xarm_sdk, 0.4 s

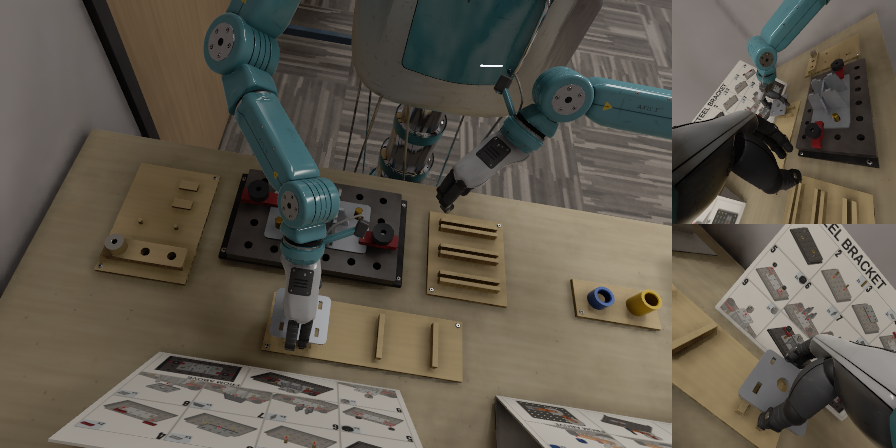R 540 -202 70, 0 0 -100, 100 -1 0, 76, tips 13 3 125, 21 94 126, 4 92 125. L 327 27 185, 0 0 -100, -70 72 0, 26, tips 15 -26 124, 23 -67 125, 7 -67 125. Base. Camera 766 -187 800, -49 2 -87, -12 99 10
right.set_servo_cartesian([539.9, -201.6, 70.4, -179.7, -0.2, 89.4])
right.set_gripper_position(671)
right.move_thumb(13.4, 2.6, 124.8)
right.move_index(21.1, 94.3, 126.1)
right.move_middle(4.0, 92.3, 125.5)
left.set_servo_cartesian([326.6, 26.6, 184.6, 179.9, -0.1, -135.6])
left.set_gripper_position(234)
left.move_thumb(14.8, -26.0, 124.2)
left.move_index(23.2, -67.5, 125.3)
left.move_middle(6.8, -67.5, 125.3)
base.move(0.0, 0.0, 0.0)

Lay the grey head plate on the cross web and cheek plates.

right.set_servo_cartesian([521.2, -198.2, 127.5, -180.0, 0.2, 89.4])
right.set_gripper_position(539)
right.move_thumb(17.2, 40.6, 120.7)
right.move_index(19.9, 69.7, 126.3)
right.move_middle(4.2, 78.8, 124.2)
left.set_servo_cartesian([326.4, 26.7, 184.6, 179.9, -0.2, -135.5])
left.set_gripper_position(236)
left.move_thumb(14.8, -25.7, 124.1)
base.move(0.0, -0.2, 0.0)
